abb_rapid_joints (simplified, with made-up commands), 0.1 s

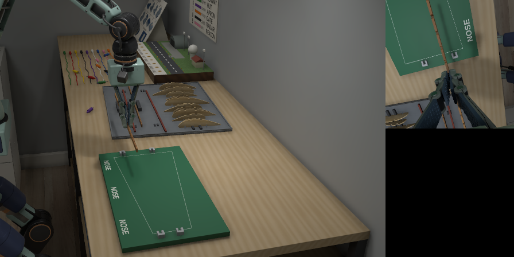R joints 4 19 -24 106 11 57 58, 448 -172 967, 1 3 -100, -100 0 -1, 3. Torso joints 305. Base. Camera 250 -1455 1537, 27 87 -42, 96 -28 3
MoveAbsJ [3.8,19.1,-23.5,105.8,11.0,57.4,57.8], v10, fine, tool0;
g_MoveTo 2.9;
Set_torso [305.0];
Set_base [0.0,0.0,0.0];

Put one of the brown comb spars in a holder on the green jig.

MoveAbsJ [9.7,22.7,-24.3,101.0,12.3,59.2,50.5], v300, fine, tool0;
g_MoveTo 0.0;
Set_base [0.0,-0.3,0.0];
